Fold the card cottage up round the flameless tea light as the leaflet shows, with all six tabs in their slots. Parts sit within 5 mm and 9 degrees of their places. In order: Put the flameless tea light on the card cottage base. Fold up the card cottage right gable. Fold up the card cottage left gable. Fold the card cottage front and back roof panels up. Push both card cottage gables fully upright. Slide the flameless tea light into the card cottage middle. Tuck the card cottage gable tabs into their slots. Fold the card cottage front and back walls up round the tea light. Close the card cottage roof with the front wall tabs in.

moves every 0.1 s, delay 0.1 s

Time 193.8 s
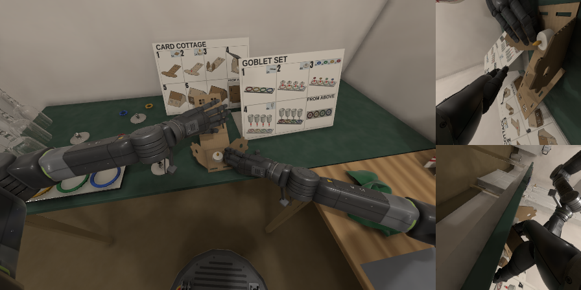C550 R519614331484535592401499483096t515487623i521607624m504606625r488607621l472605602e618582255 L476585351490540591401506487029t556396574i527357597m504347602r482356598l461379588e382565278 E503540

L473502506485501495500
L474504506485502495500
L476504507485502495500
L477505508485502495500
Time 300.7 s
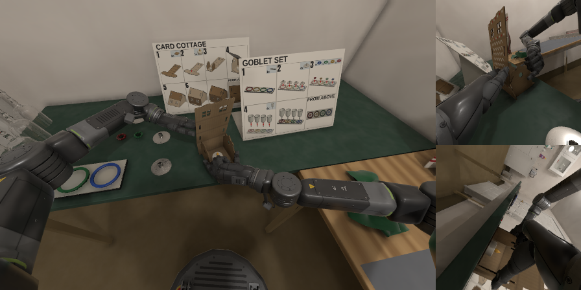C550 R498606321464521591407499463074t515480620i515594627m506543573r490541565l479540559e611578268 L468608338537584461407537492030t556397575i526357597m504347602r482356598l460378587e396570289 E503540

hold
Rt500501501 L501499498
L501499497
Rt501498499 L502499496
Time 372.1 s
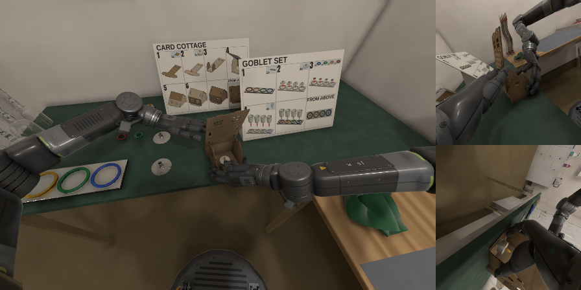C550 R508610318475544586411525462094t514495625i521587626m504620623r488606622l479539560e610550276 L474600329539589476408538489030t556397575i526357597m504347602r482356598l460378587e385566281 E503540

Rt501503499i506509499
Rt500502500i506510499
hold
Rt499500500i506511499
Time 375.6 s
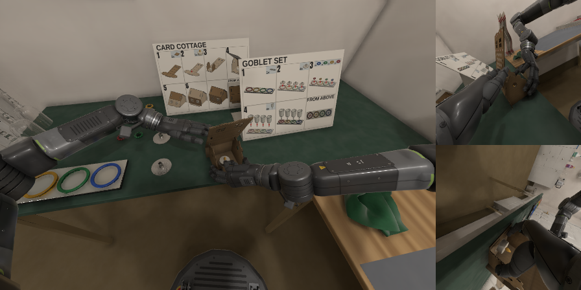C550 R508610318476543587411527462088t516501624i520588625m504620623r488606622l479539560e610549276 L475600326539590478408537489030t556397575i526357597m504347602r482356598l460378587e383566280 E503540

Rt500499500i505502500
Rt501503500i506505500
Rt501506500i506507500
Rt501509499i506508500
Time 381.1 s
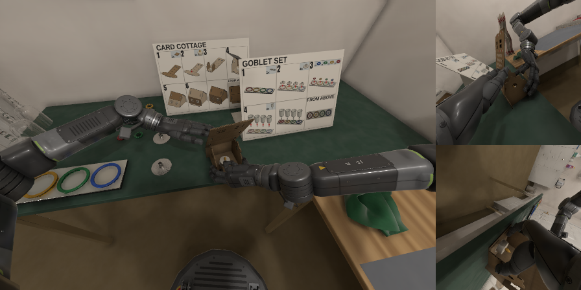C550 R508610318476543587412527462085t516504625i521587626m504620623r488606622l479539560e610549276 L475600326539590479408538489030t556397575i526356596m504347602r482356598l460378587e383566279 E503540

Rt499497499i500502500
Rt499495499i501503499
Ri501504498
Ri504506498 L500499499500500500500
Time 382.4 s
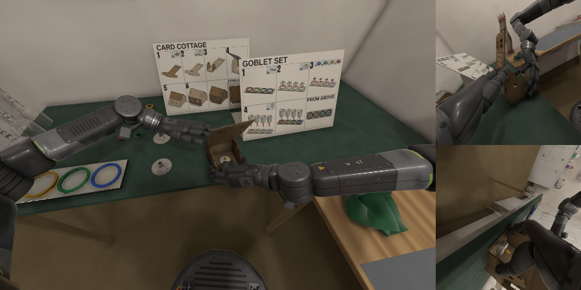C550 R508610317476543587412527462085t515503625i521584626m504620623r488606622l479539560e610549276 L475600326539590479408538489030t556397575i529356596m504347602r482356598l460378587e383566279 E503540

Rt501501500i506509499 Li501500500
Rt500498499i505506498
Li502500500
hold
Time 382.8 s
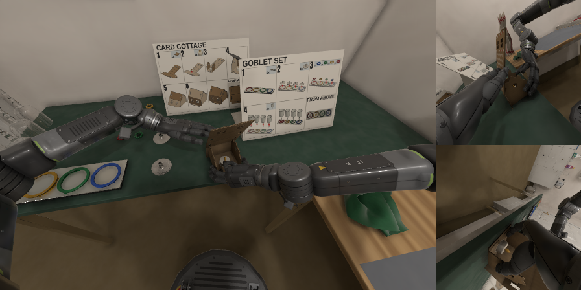C550 R508610318476543587412527462084t515504625i521586626m504620623r488606622l479539560e610549276 L475600326539590479408538489030t556397575i529356596m504347602r482356598l460378587e383566279 E503540

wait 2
R502504499t500499500i500501501
R502504499499500499500i500500501
Ri501499501
Ri503502501 Li502500500
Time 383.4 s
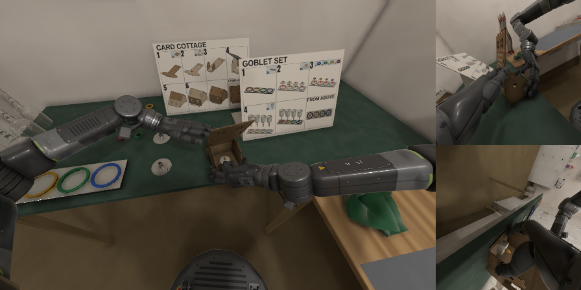C550 R508611317476544586412527462086t515501624i519585625m504620623r488606622l479539560e610549276 L475600326539590479408538489030t556397575i530356596m504347602r482356598l460378587e383566279 E503540

Ri505504501
Ri506507500
Rt499498500i506509499
Ri506509499
Ri507509499 L501499499
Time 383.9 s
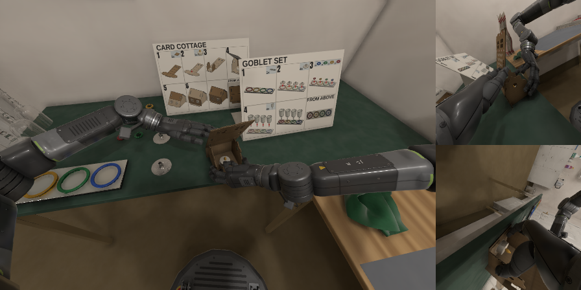C550 R508610318476544587412527462089t514499624i521586625m504620623r489606622l479539560e610549276 L475600326539590479408538489031t556397575i530355596m504347602r482356598l460378587e383566279 E503540

Ri507510499
hold
Ri506511499
Ri506512499
hold
hold
Ri507512499 Li502500500
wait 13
R501505498499501499500
hold
R501505498499500499500
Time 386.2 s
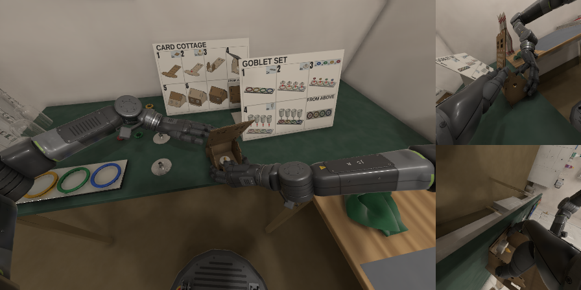C550 R508610318476543587411526462090t514499624i521587625m504620623r489607622l479539560e610549276 L475600326539590479408538489031t556397575i531355596m504347602r482356598l460378587e383566279 E503540

hold
hold
hold
Ri506512498
hold
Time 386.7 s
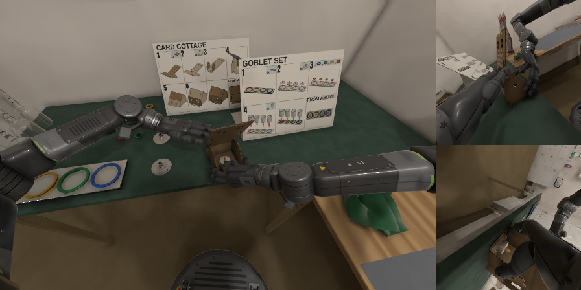C550 R508610318476543587411526462090t514499624i521587625m504620623r489607622l479539560e610550276 L475600326539590479408538489031t556397575i531355596m504347602r482356598l460378587e383566279 E503540

hold
Ri506510499
Ri506508500
R500505498i506507500
Ri505506500
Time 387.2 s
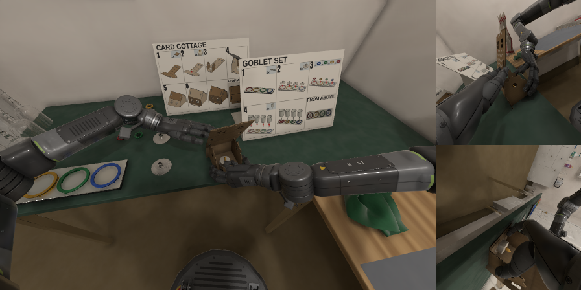C550 R508610318476543587411526462090t514499624i521588625m504620623r488606622l479539560e610550276 L475600326539590479408538489031t556397575i531355596m504347602r482356598l460378587e383566279 E503540

hold
hold
Ri506507500
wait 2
Ri506509500
Ri506510499
Rt501502500i507511499
Ri507512499
Ri507513498
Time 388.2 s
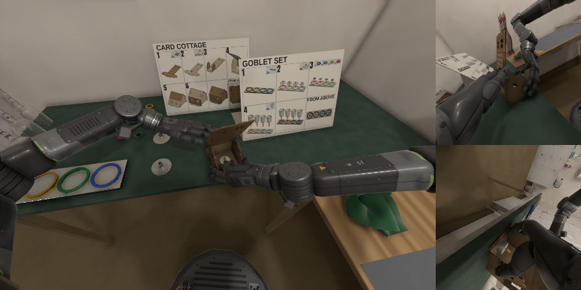C550 R508610318475544587411525462088t514500624i521587625m504620623r488606622l479539560e610550276 L475600326539590479408538489031t556397575i531355596m504347602r482356598l460378587e383566279 E503540

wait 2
Ri506511499
Ri506509499
Ri505508500
Ri505507500
Ri505506500
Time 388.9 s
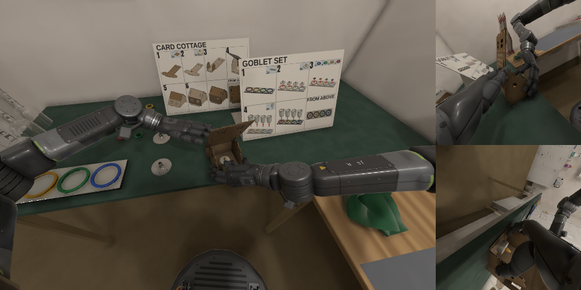C550 R508610318475544587411526462088t515501624i521587625m504620623r488606622l479539560e610550276 L475600326539590479408538489031t556397575i531355596m504347602r482356598l460378587e383566279 E503540

Ri505506500
hold
hold
L500499500
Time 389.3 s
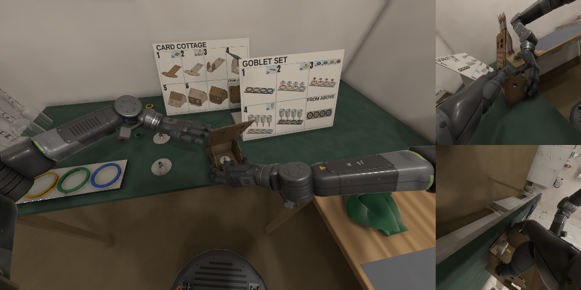C550 R508610318475544587411525462087t515501624i521586625m504620623r488606622l479539560e610550276 L475600326539590479408538489031t556397575i531355596m504347602r482356598l460378587e383566279 E503540

Ri505507500 L499498501
Ri505508500 L499498502
L499498502
Rt500501501i506510500 L499499501i501500500
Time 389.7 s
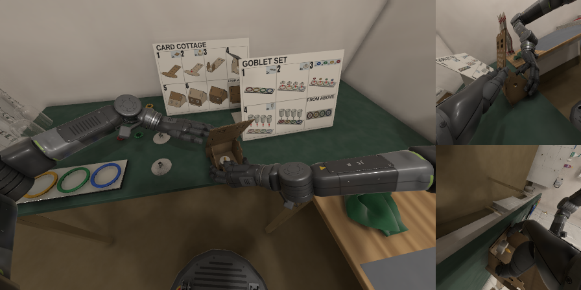C550 R508610318475544587411525462087t515501624i521586625m504620623r488606622l479539560e610550276 L475600327539590479408538489031t556397575i532356596m504347602r482356598l460378587e383566279 E503540

Ri506511499
Rt500502501i506512498 Li502500500
Rt500503501i506511499
Ri506511498
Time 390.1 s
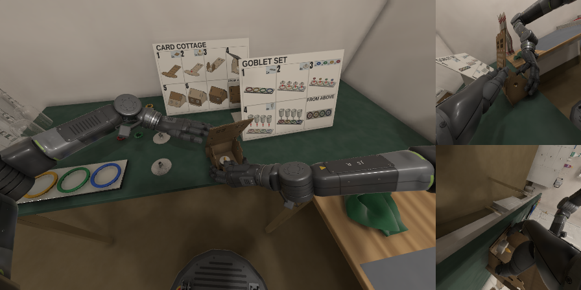C550 R508610318475544587411526462087t515502625i521587625m504620623r488606622l479539560e610550276 L474600327539590479408538489031t556397575i533356596m504347602r482356598l460378587e383566279 E503540

Rt500502500i506511499
Rt500501499i506512499
Rt501503498i506510499
Rt501505498i506509499 Li501500500
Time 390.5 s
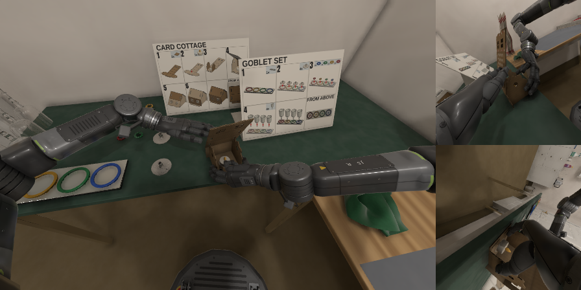C550 R508610318475544587411526462086t515503625i521588625m504620623r488606622l479539560e610550276 L474600327539590479408538489031t556397575i533355596m504347602r482356598l460378587e383566279 E503540

L501500498i502500500
L502501496
L502501494
L501501494
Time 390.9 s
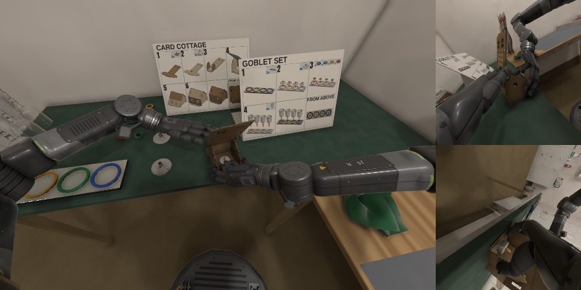C550 R508610318475544587411525462082t516507623i521588625m504620623r488606622l479539560e610550276 L475600326539590479408538489031t556397575i534355595m504347602r482356598l460378587e383566279 E503540

L502502494501500500500
L502502494502500501500
L502502494503500501500
L502501495503500501500e497496499
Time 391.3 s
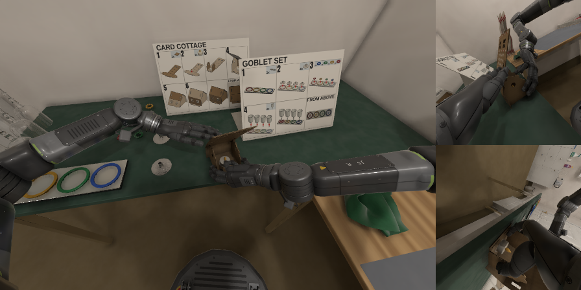C550 R508610318475544587411525462082t516507623i521587625m504620623r488606622l479539560e610550276 L475601325539590480408538488031t556397575i532355594m504347602r482356598l460378587e382567278 E503540

hold
L502501498
Rt499492502i500501501
Rt498492502
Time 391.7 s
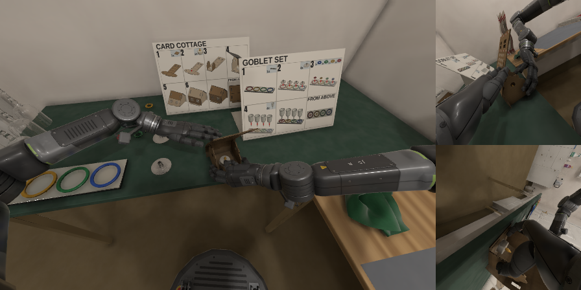C550 R508610317475544586411525462083t516505624i521587625m504620623r488606622l479539560e610549275 L475601324540590482408538488031t556397575i532354594m504347602r482356598l460378587e381565277 E503540

Rt498491501i500500501 Li502501501
Rt499499500i503504501
Rt500497499i506507500
Ri506510499
Rt500498500i506510499
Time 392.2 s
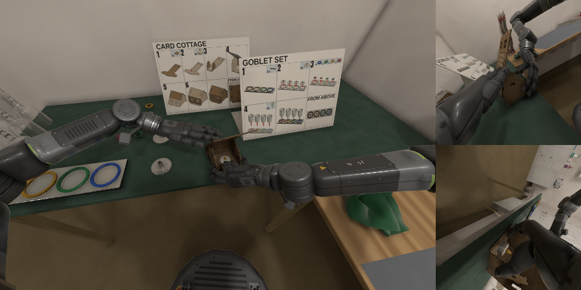C550 R508610317475544586411526461090t514498625i519585626m504620623r488605623l479539560e610549276 L475601324540590482408538488031t556397575i531354594m504347602r482356598l460378587e381565277 E503540

Ri507511499 Li502500500
Ri507512499
Ri507512499
Ri507513499 Li502501501
L502499498
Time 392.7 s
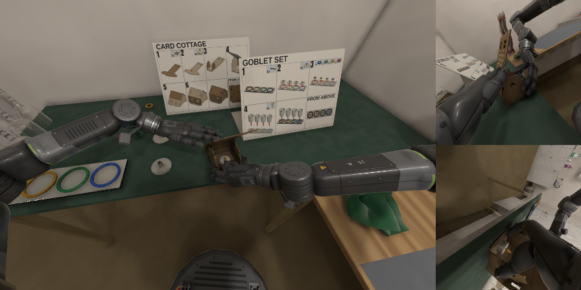C550 R508610317475544586411526462092t514496625i520586625m504620623r488606622l479539560e610549276 L475601324540590482408538488031t556397575i531354593m504347602r482356598l460378587e381565277 E503540

Li501501501
hold
hold
L501498500500501501500
L500496502499502500500
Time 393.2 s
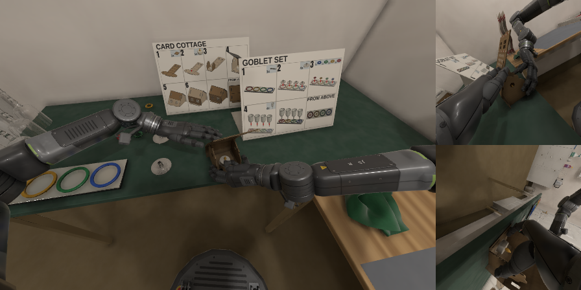C550 R508610317475544586411526462092t514496625i521587626m504620623r488606622l479539560e610549276 L476601324539590482408538488031t556397575i530354593m504347602r482356598l460378587e381565277 E503540

L499495505498502500500
L498495506
L498496506499501501500i501500500
L499496505
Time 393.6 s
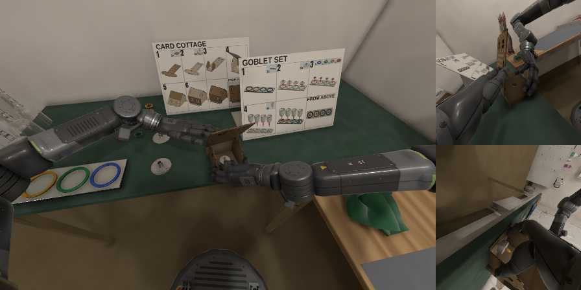C550 R508610317475544587411525462093t514496625i521587626m504620623r488606622l479539560e610549276 L475600325539590480408538489031t556397575i531354594m504347602r482356598l460378587e382565279 E503540

Rt500500499
Rt500502499i507511499 Li501500500
Rt500500499
Ri507510498
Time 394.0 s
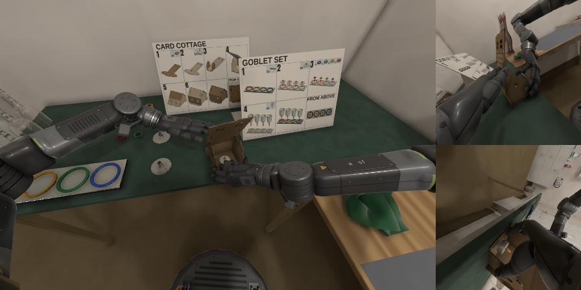C550 R508610317475544586411525462092t514497624i521587626m504620623r488606622l479539560e610549276 L475599327539590479408537489031t556397575i531354594m504347602r482356598l460378587e383565280 E503540

Rt500499500
Li501501501
Rt499500501i506509500
Ri506506500 L500499497i501500500
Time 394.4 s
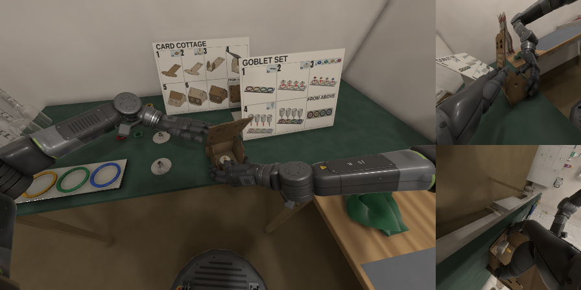C550 R508610317475544587411525462093t515496624i521588624m504620623r488606622l479539560e610549276 L475599327539590479408537489031t556397575i532354594m504347602r482356598l460378587e383565280 E503540

Rt500501502i506504501 L500500495
Rt500502501 L501501493i502500500
Rt500503501i505503501 L502501493501500500500
Rt501504500i505505500 L502501494
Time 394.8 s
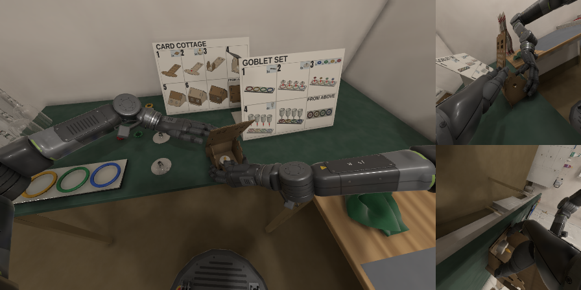C550 R508610317475544586411525462092t514496625i521586626m504620623r488606622l479539560e610549276 L475599325539590479408537489031t556397575i532354594m504347602r482356598l460378587e382565279 E503540

Rt501503499i505507500 L502500496501499500500
Rt502504498i506509499 L502500496501499500500
Rt500497499i500503499 L501500496502500500500
Ri500505499 Li501501501
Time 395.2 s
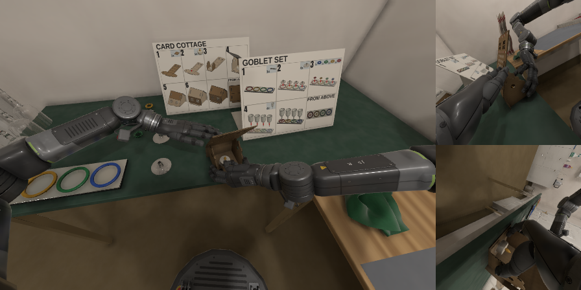C550 R508610317475544586411525462088t515501624i521586626m504620623r488606622l479539560e610549276 L476600324539590481408537489031t556397575i532354594m504347602r482356598l460378587e382565278 E503540

Ri501506500
Ri503507500 Li502501501
Ri506507500
Ri506508500
Ri506508500 L501500498
Ri506508500 L501501497
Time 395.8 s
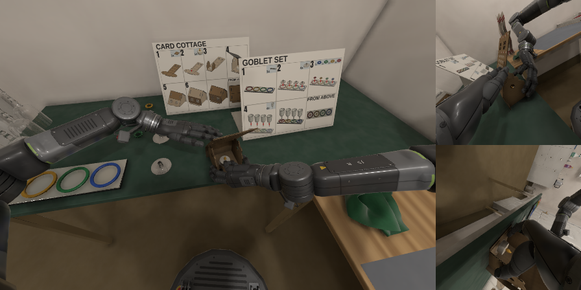C550 R508610317475544586411526462092t514496624i520586625m504620623r488606622l479539560e610549276 L476600323539590481408538489031t556397575i533354594m504347602r482356598l460378587e381565277 E503540

Ri507509500 L501501497501500500500
Ri507510499 L501501496
Ri507511499 L501501496502499500500
Ri507512499 L501502496
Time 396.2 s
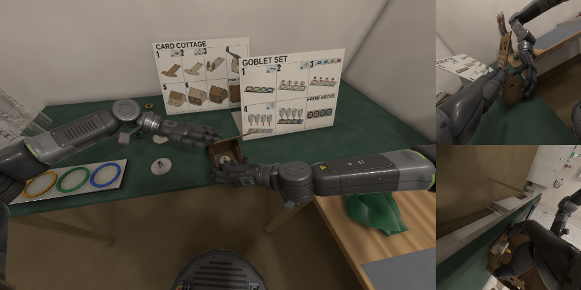C550 R508610317475544586411526462093t514496624i520587625m504620623r488606622l479539560e610549276 L476600322539590482408538489031t556397575i533355594m504347602r482356598l460378587e380565277 E503540

L501502496
L501503496501501501500
Ri507512499
hold
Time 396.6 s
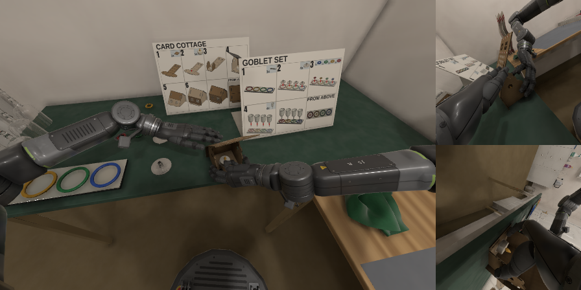C550 R508610317475544586411526462093t514496624i521587625m504620623r488606622l479539560e610549276 L476601322539590484408538488032t556397575i532353593m504347602r482356598l460378587e380566276 E503540

Li502502502
hold
hold
L501501498500501501500
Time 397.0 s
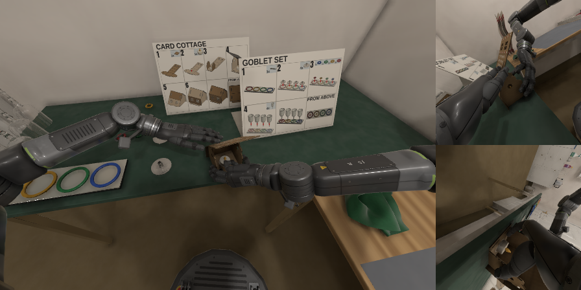C550 R508610317475544586411526462093t514496624i521587625m504620623r488606622l479539560e610549276 L476601322539590484408538489032t556397575i532353592m504347602r482356598l460378587e380566276 E503540

L502502497499501501500i502501502
L502504495498502500500
L503506494497502500500
L503506494497502501500
L503506494497502501500
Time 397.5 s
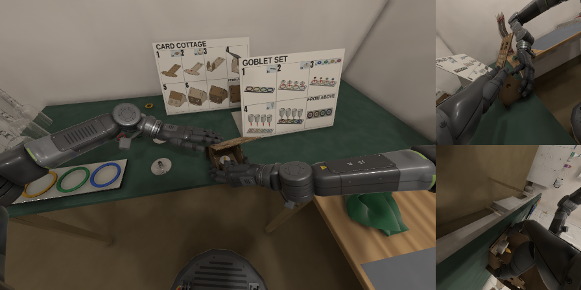C550 R508610317475544586411526462093t514496624i521587625m504620623r488606622l479539560e610549276 L476602321540590481409539488033t556397575i531351590m504347602r482356598l460378587e380567276 E503540

L502505495i501502503
L502504496499502501500
L502502497500502502500i501502503
hold
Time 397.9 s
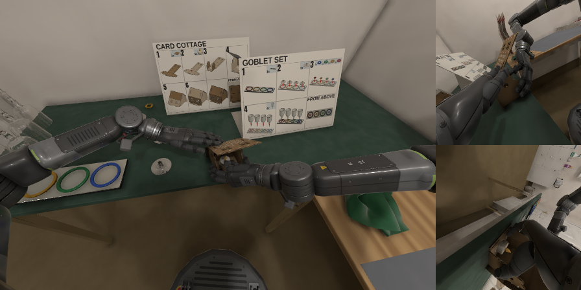C550 R508610317475544586411525462093t514496624i521587625m504620623r488606622l479539560e610549276 L477604319541588478409539487033t556397575i531350588m504346601r482356598l460378587e381568276 E503540

L502501498
Li501501502
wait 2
L502502497
L502503497
L502504497i501501501
